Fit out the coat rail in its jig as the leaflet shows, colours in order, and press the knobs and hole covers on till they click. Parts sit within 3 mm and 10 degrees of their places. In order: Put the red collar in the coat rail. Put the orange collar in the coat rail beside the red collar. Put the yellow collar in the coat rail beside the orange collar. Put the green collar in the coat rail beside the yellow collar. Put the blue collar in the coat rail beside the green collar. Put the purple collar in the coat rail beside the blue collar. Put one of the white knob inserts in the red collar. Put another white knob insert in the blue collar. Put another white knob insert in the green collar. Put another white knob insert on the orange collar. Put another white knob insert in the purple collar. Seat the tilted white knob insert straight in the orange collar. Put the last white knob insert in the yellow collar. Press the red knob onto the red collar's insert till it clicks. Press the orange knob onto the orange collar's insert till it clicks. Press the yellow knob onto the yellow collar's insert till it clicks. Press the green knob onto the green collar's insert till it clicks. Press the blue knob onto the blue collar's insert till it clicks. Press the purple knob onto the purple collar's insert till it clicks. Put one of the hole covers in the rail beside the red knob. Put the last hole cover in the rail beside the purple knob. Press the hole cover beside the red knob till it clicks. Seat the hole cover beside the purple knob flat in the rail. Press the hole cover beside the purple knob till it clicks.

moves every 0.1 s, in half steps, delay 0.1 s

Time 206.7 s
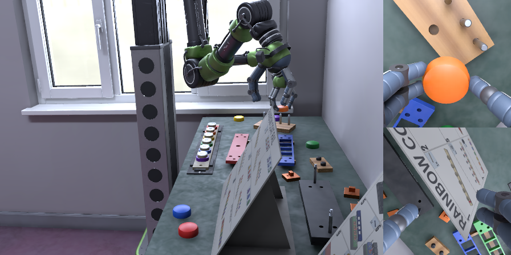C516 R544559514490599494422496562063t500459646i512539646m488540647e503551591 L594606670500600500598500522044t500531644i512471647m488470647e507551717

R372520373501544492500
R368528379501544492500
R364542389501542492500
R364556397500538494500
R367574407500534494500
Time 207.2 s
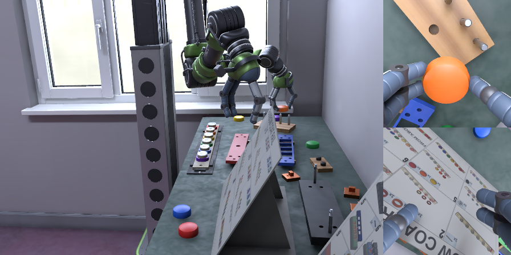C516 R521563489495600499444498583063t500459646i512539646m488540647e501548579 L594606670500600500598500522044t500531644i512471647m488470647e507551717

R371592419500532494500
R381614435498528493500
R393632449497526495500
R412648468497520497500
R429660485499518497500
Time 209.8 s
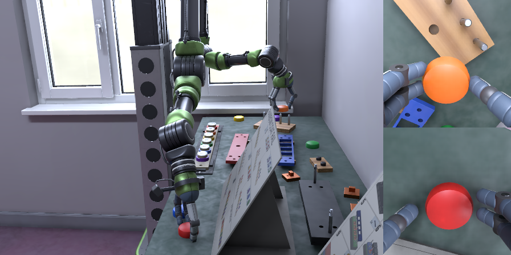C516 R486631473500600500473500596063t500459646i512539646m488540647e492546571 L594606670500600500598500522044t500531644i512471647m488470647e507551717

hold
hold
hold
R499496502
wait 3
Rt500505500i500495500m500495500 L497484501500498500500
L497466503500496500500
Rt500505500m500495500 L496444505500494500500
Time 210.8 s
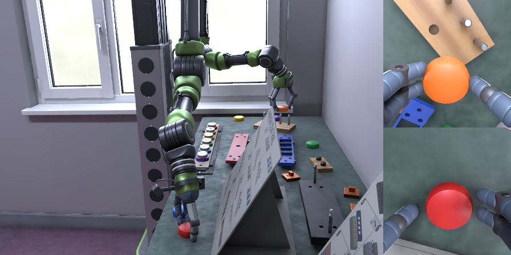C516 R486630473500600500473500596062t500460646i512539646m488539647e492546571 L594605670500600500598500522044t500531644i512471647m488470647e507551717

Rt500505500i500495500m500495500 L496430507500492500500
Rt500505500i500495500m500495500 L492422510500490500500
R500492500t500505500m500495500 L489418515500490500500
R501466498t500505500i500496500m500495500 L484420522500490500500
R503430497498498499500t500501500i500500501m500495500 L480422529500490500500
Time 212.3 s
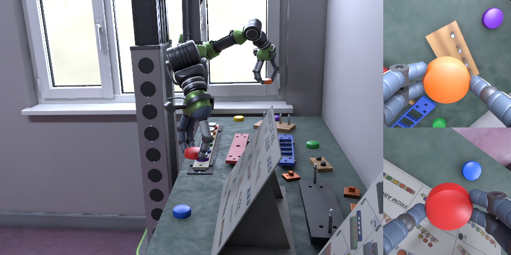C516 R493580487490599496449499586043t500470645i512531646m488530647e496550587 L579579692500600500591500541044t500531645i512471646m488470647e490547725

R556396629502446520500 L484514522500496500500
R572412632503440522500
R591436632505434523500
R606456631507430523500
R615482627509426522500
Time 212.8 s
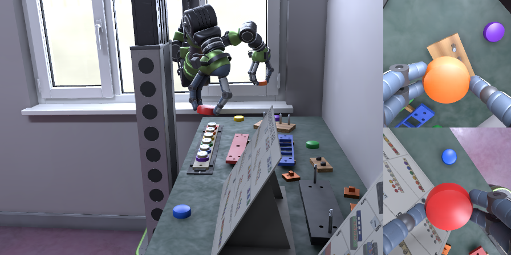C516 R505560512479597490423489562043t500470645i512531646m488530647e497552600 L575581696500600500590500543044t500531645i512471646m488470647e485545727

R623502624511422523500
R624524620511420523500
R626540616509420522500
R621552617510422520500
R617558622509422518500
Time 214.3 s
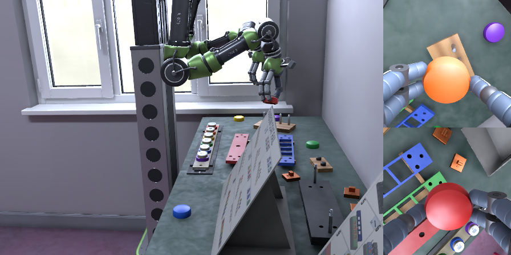C516 R563576590486591462440461430043t500470645i512531646m488530647e480550603 L575581696500600500590500543044t500531645i512471646m488470647e485545727

R498510675518440498500
R486508675519442500500
R471504674521444501500
R458502669520444503500
R444502667520444503500
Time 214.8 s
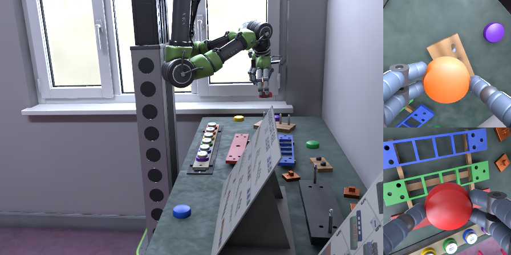C516 R564578623501595468473469409043t500470645i512531646m488530647e483550597 L575581696500600500590500543044t500531645i512471646m488470647e485545727

R431506660521446505500
R417512653521446507500
R406518648520448509500
R395526638520448511500
R387536629518450510500
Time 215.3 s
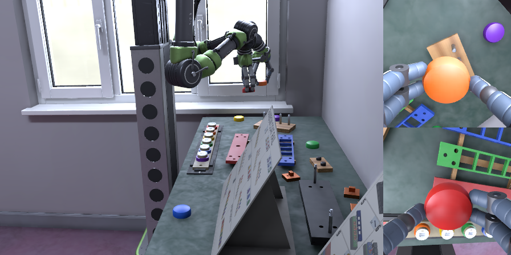C516 R551580655507598481508480402043t500470645i512531646m488530647e488551594 L575581696500600500590500543044t500531645i512471646m488470647e485545727

R379552615517452512500
R376568604515454513500
R383592585515460513500
R392612565511466512500
R413634538509476510500
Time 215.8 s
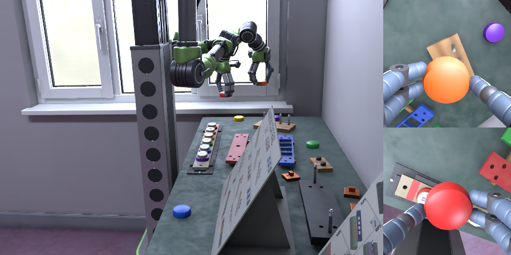C516 R529590677505600492540491409043t500470645i512531646m488530647e491551593 L575581697500600500590500543044t500531645i512471646m488470647e485545727

R435642516506484506500
R460628501
R477604494502496501500
R490566492
hold
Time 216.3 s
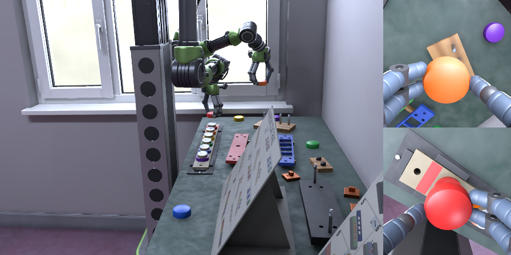C516 R517614682501600496550496414043t500470645i512531646m488530647e492551590 L575581696500600500590500543044t500531645i512471646m488470647e485545727

hold
Rt500513498m500488497 Lt500486496i500511497m500511498
R498502499
hold
hold
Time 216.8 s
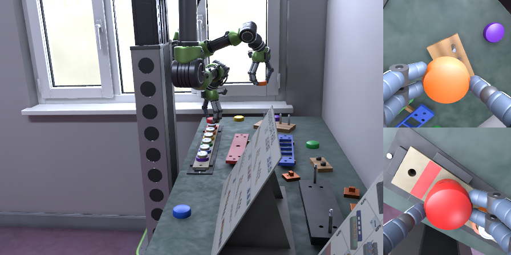C516 R516619681502600496551496414043t500470645i512531646m488530646e491551589 L575581696500600500590500543043t500531645i512471646m488470647e485545727

hold
R498500499
L501500498
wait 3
Rt500516495i500486497m500486496
R499504497505500497500t500524492i500480495m500480494
R497506495508500496500t500525491
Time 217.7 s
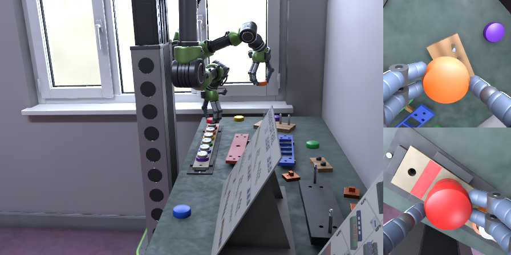C516 R516619681502600496551496414043t500470645i512531646m488529646e491551589 L575581696500600500590500543043t500530645i512471646m488470647e485545727

R497508495i500478494m500479493
R497510497
R498512499
R498514499501500498500
R500514500
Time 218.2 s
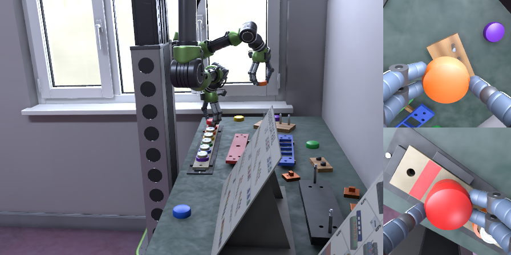C516 R516620681503600500551498414042t500471645i512531646m488529646e491550587 L575581696500600500590500543043t500530645i512471646m488470647e485545727

R500514500
R500516500
R498516499
R500512500 Lt500487497i500511497m500512497
hold
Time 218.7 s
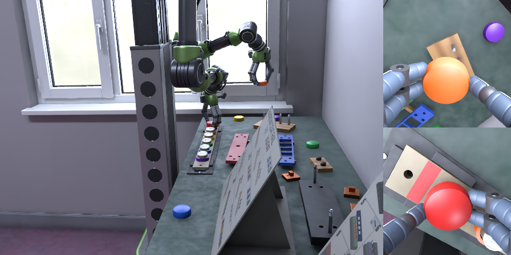C516 R516623681504600500551498414039t500472644i512529646m488527645e491550588 L575581696500600500590500543041t500529644i512472646m488470647e485545727

hold
hold
R500500500
hold
hold
hold
R500500500500500500500
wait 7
Rt500524493m500481495
Rt500512497i500490498m500491498
Rt500499500i500500501m500500501
Rt500498500i500502500m500501500
Rt500497500i500503500m500503500
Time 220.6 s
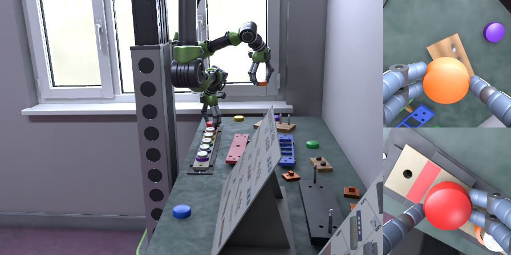C516 R516623681505600499551497414045t500468645i512532647m488530646e491550588 L575581696500600500590500543043t500530645i512471646m488470647e485545727

Rt500497500i500503500m500504500
Rt500492500i500508500m500509500
Ri500507500
Rt500494501
hold
Rm500502501
hold
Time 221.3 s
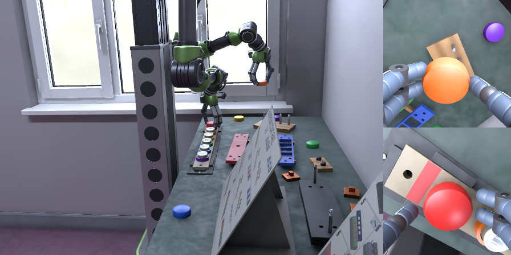C516 R516624681504600500551497414063t500459646i512540647m488540646e491550588 L575581696500600500590500543043t500530645i512471646m488470647e485545727

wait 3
R498484499
R500462500502502501500
R507430485502514501500
R519400462501534503500
R533396427499552502500
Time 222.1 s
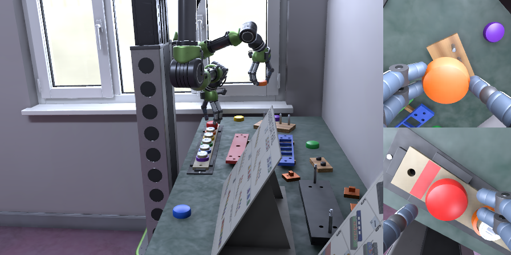C516 R516617680504600500548498412064t500459646i512540646m488540647e490550586 L575581696500600500590500543043t500530645i512471646m488470647e485545727

R549412392499562502500
R562442367499566502500
R569468352499566502500
R571486347499568502500 Li500511498
R571496345499568502500
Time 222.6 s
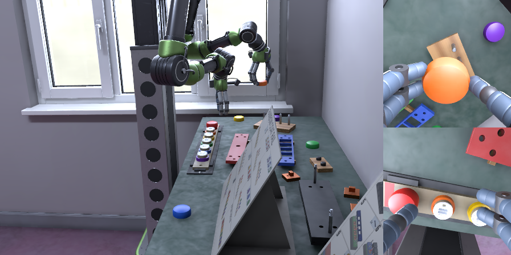C516 R527603658501600500509500400064t500459646i512540646m488540647e476545574 L575581696500600500590500543043t500530645i512471646m488470647e485545726

R571502347499568502500
R569506350500566500500
R559512368500558500500
R546518393498546499500
R531520428498532499500
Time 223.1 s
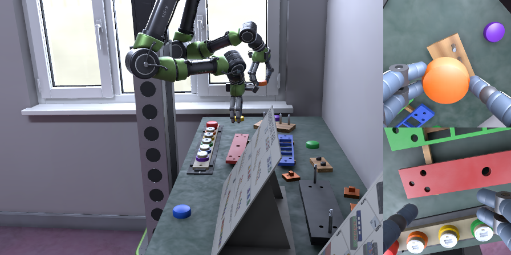C516 R540604630500600501466501406064t500459646i512540646m488540647e453539588 L575581696500600500590500543043t500530645i512471646m488470647e485545726

R518514460
hold
hold
hold
hold
hold
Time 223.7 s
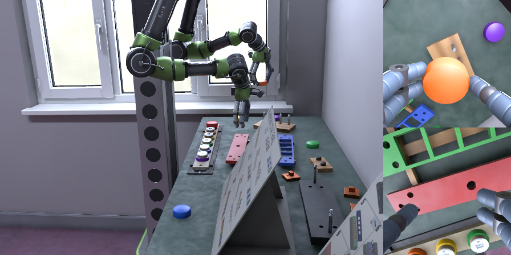C516 R543606623500600500456500410064t500459646i512540646m488540647e451539597 L575581696500600500590500543043t500530645i512471646m488470647e485545727

hold
hold
hold
R502500501
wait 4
B497497500
B489488500
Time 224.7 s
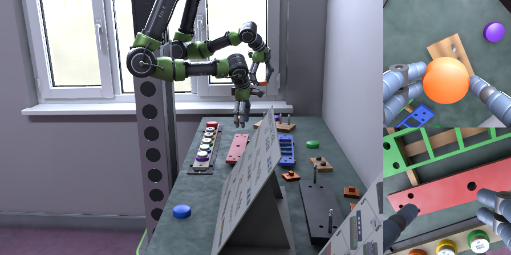C516 R544606623500600500456500410064t500459646i512540646m488540647e451540597 L575581696500600500590500543043t500530645i512471646m488470647e485545727

R497500497 B479477499
B470467499
B464460499
B460456499
B461457498
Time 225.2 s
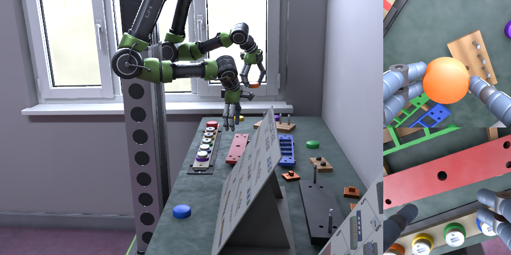C516 R530606612500600500456500410064t500459646i512540646m488540647e437539586 L562581685500600500590500543043t500530645i512471646m488470647e471545716

B465462498
B473470499
B482481500
B493492500
hold
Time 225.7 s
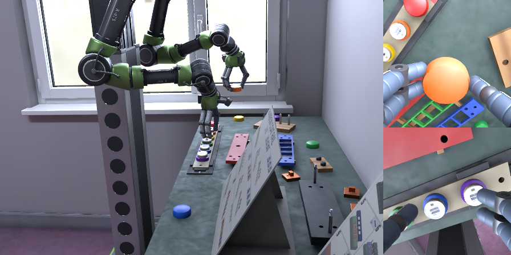C516 R509606596500600500455500411064t500459646i512540646m488540647e418540571 L542581669500600500590500543043t500530645i512471646m488470647e452545701

hold
hold
hold
hold
L469488492500494500500
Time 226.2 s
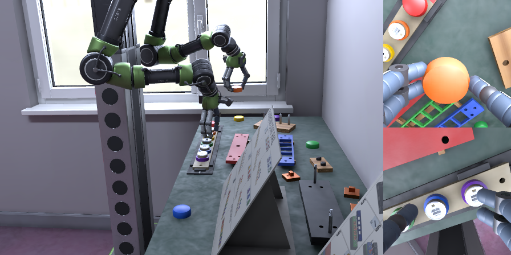C516 R511606597500600500455500411064t500459646i512540646m488540647e417540571 L543581670500600500590500543043t500530645i512471646m488470647e452545701

L444480486500490500500
L404484477499484502500
L380498469499478502500
L375536470499476504500
L389576474499474502500
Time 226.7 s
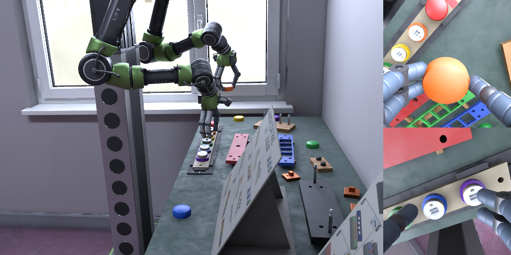C516 R510606596500600500455500411064t500459646i512540646m488540647e417540571 L531579666500600500587501549043t500530645i512471646m488469647e450542711

L417614483499474502500
L442640489499472504500
L466650495497474503500
L478648497497474503500
L488624498497480501500
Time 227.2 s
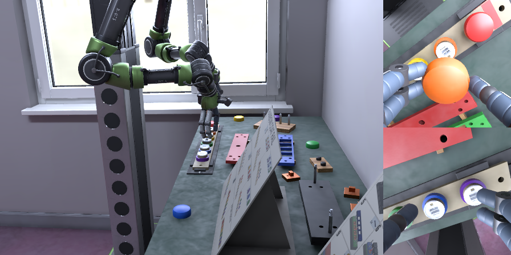C516 R510606597500600500455500411064t500459646i512540646m488540647e417540571 L514600663499600499577502564043t500530645i512471646m488469647e458539726

L494596498499486502500
L498558499
L498530499500496500500
hold
hold
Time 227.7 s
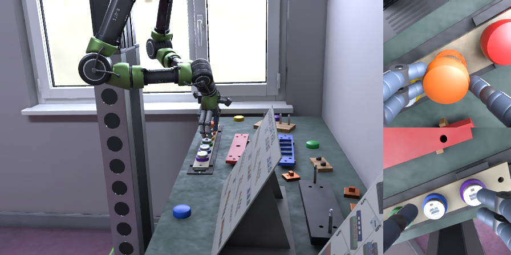C516 R510606596500600500455500411064t500459646i512540646m488540647e417540571 L513618662498600498570503571043t500530645i512471646m488469647e460541723

L500500500
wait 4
L502500501
hold
hold
hold
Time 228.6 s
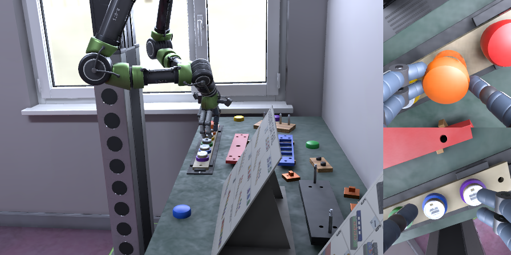C516 R510606597500600500455500411064t500459646i512540646m488540647e417540571 L513618662498600498570503571043t500530645i512471646m488469647e460541723

Lt500482495i500514497m500516496
L499498502499500497500t500475491i500520495m500521494
L499500504498500493500t500474491m500522494
L499502504i500520495
L499506504i500521495m500523494
L499510502
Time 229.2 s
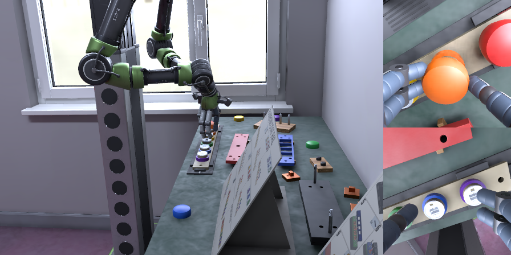C516 R510606597500600500455500411064t500459646i512540646m488540647e417540571 L513618663501600497570502571042t500529644i512471646m488469647e460540725

L500512500
L500512500
L500514500
L500514500
L500516500
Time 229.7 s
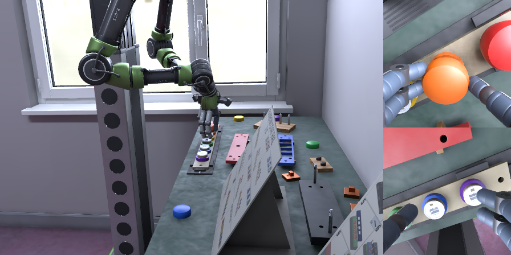C516 R510606596500600500455500411064t500459646i512540646m488540647e417540571 L513621663501600497570501571042t500529644i512471647m488469647e460540725

L500514500
L500516500
hold
hold
hold
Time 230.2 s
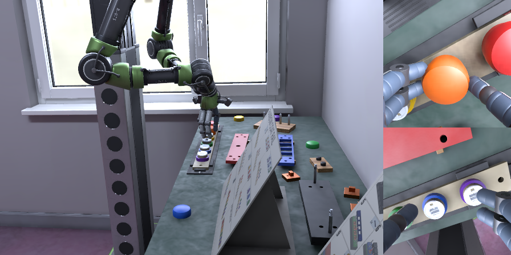C516 R510606597500600500455500411064t500459646i512540646m488540647e417539571 L513623663501600497570501571042t500529644i512471647m488470647e461541724

L500500500
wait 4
L500500500500500500500
hold
hold
hold
Lt500484496i500513497m500514497
Lt500497500i500502500m500503500
Lt500501500i500499500m500499500
Lt500502500i500498500m500498500
Lt500503500i500497500m500497500
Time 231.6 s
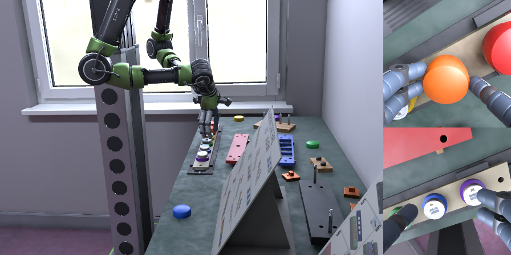C516 R510606596500600500455500411064t500459646i512540646m488540647e417540571 L513623663501600497570502571046t500531645i512470647m488468647e460540724

Lt500506500i500493500m500494500
Lt500510500i500490499m500492499
Lt500507500i500492499m500494499
Li500496500
Lm500499500
hold
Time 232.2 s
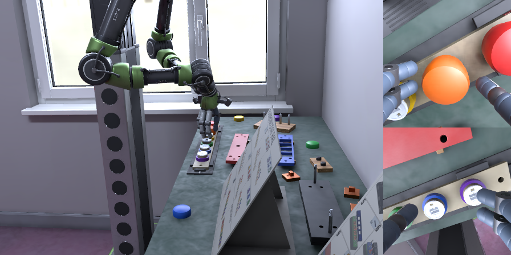C516 R510606597500600500455500411064t500459646i512540646m488540647e417540571 L513623663501600497570502571064t500540645i512460647m488460647e460541724

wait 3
L500490500
L500470500
L504438501501492498500
L510398503501476498500
L523368507501462498500
L545356517497452497500
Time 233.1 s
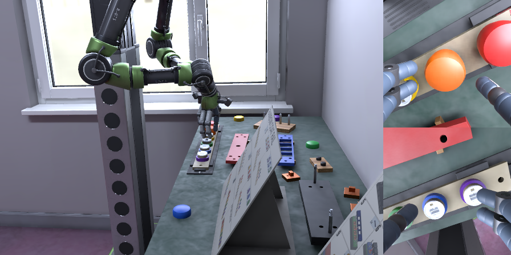C516 R510606597500600500455500411064t500459646i512540646m488540647e417540571 L514615663502600497567501574064t500540645i512460647m488460647e459540725

L571366528497446495500
L599390543498444493500
L619420560500444494500
L633450577501444496500
L633474596502444501500
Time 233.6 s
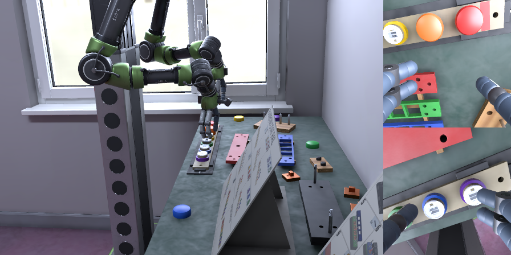C516 R510606596500600500455500411064t500459646i512540646m488540647e417540571 L528591669506600496539502592064t500540645i512460647m488460647e452543710

L619488617504444506500
L601496636503444509500
L574500653503444509500
L548510661502444507500
L525530662503444505500
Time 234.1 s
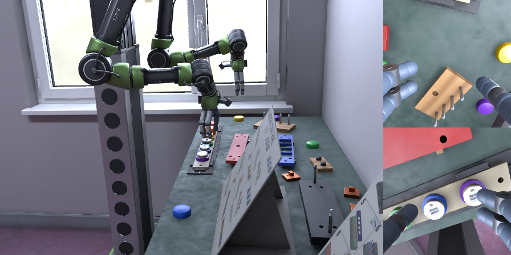C516 R510606596500600500455500411064t500459646i512540646m488540647e417540571 L550588691503600498502502600064t500540645i512460647m488460647e465550688

L509558652503444503500
L499590632503444503500
L495618606504444501500
L495636574504446501500
L495638547504452501500
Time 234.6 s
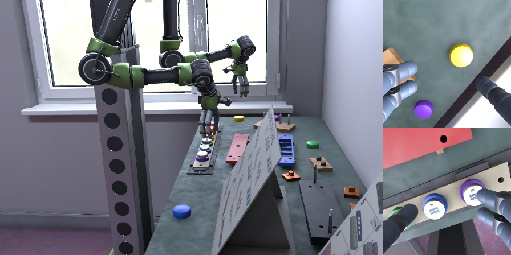C516 R510606597500600500455500411064t500459646i512540646m488540647e417540571 L553600719500600498465502594064t500540645i512460647m488460647e475551683

L496620526502462501500
L496588511502474501500
L496552505
hold
L500508500
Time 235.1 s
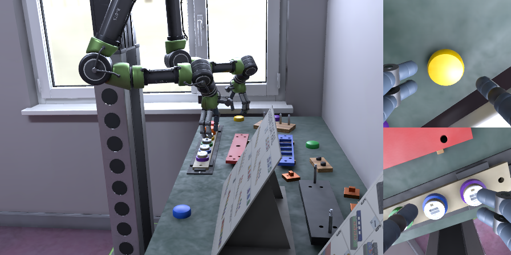C516 R510606597500600500455500411064t500459646i512540646m488540647e417540571 L552622725500600500443500582064t500540645i512460647m488460647e481552685

hold
hold
hold
L500512500
L502524501
L502534501
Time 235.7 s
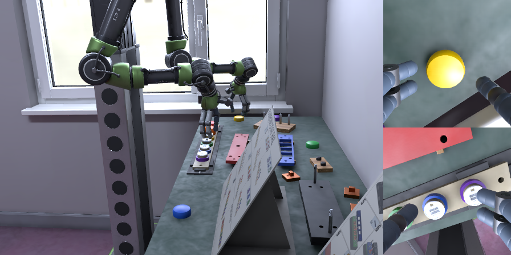C516 R510606597500600500455500411064t500459646i512540646m488540647e417540571 L553623725500600500442500582064t500540645i512460647m488460647e482552685

L500538500
L500532500
L498524499
hold
hold
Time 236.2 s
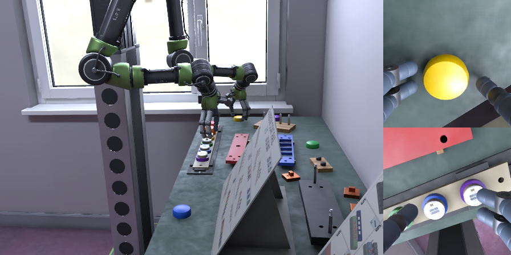C516 R510606597500600500455500411064t500459646i512540646m488540647e417540571 L553630725500600500442500582064t500540645i512460647m488460647e484552686

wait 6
L498500499
hold
hold
Lt500495501i500505500m500505500
L497498501
Lt500495500i500505500m500505500
Lt500495500i500505500m500505500
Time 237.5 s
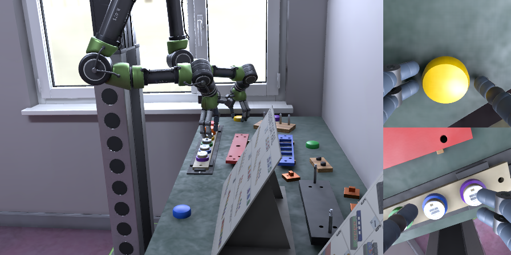C516 R510606597500600500455500411064t500459646i512540646m488540647e417540571 L553630725500600500442500582058t500537646i512463647m488463647e484552686

Lt500495500i500505500m500505500
Lt500495500i500505500m500505500
Lt500495500i500505500m500505500
Lt500499500i500501500m500501500
Lt500494499i500504499m500504499
Lt500489497i500508498m500508498
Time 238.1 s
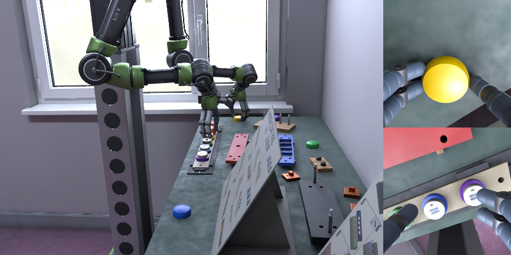C516 R510606597500600500455500411064t500459646i512540646m488540647e417540571 L553630725500600500442500582047t500532646i512468647m488468647e484552686

Lt500485495i500512497m500511497
Lt500486496m500511498
Lt500486497m500512498
Lt500486497i500512498
hold
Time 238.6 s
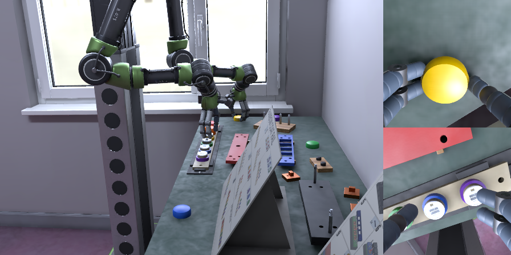C516 R510606597500600500455500411064t500459646i512540646m488540647e417540571 L553630725500600500442500582044t500530645i512469647m488469646e484552686

hold
L500482500
L503450499
L499410491504506501500
L489374477507514504500
L468366451513530511500
